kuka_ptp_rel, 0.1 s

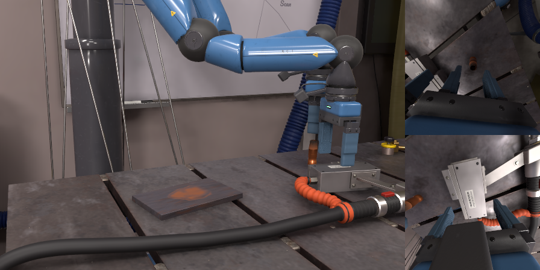R joints -9 31 61 0 -93 -24, 611 -135 79, 0 0 -100, 54 -84 0, 94. L joints -23 25 76 0 -101 23, 545 19 106, 0 0 -100, 0 100 0, 50. Torso joints 713. Camera 665 -1094 333, -36 91 -23, 93 37 1

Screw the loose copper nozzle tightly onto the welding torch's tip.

R: PTP_REL {A1 0.05, A2 0.02, A3 -0.37, A4 0.01, A5 0.36, A6 -0.05}
L: PTP_REL {A1 -0.03, A2 -0.17, A3 0.09, A4 -0.02, A5 0.08, A6 0.03}
